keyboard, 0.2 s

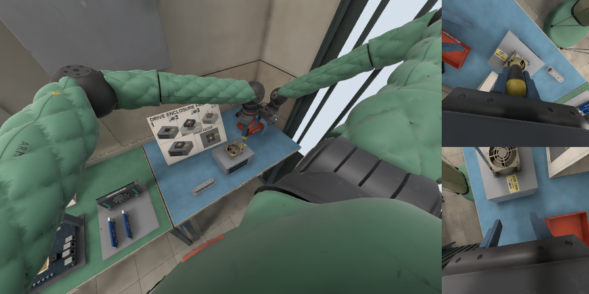R 224 608 636, -36 91 -22, -54 -1 84, 60. L 122 515 524, -1 100 1, -52 0 -85, 29. Base. Head -38 50. Camera 771, 0 77 64, 100 0 0

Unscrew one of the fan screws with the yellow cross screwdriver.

L> q3 x29
